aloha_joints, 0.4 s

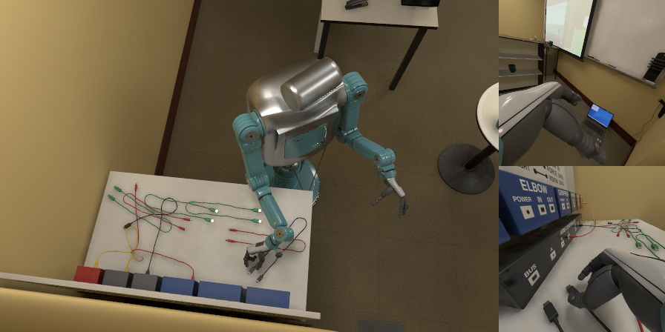R joints 22 3 -2 80 -52 -92 141, 499 -424 36, 55 -44 -71, -62 -78 0, 18, tips 15 23 125, 15 70 126, 7 43 74. L joints 11 -1 4 123 10 -69 57, 529 197 192, 53 -62 -58, -76 -65 0, 96, tips 15 12 123, 21 -106 124, 4 -106 125. Torso joints 381. Base. Camera 735 -455 1781, -37 11 -92, 39 92 -4
[0.194, -0.015, 0.071, 2.154, 0.172, -1.197, 0.994, 1.00, 0.015, 0.012, 0.123, 0.021, -0.106, 0.124, 0.004, -0.106, 0.125, 0.392, 0.048, -0.032, 1.392, -0.915, -1.600, 2.453, 0.19, 0.015, 0.023, 0.125, 0.015, 0.070, 0.126, 0.007, 0.043, 0.074, 0.381, 0.000, 0.000, 0.000]

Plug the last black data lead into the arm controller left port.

[0.195, -0.015, 0.071, 2.153, 0.172, -1.197, 0.994, 1.00, 0.015, 0.012, 0.123, 0.021, -0.106, 0.124, 0.004, -0.106, 0.125, 0.421, 0.050, -0.023, 1.258, -0.914, -1.530, 2.532, 0.19, 0.015, 0.024, 0.125, 0.015, 0.070, 0.126, 0.007, 0.043, 0.074, 0.381, 0.000, 0.000, 0.000]
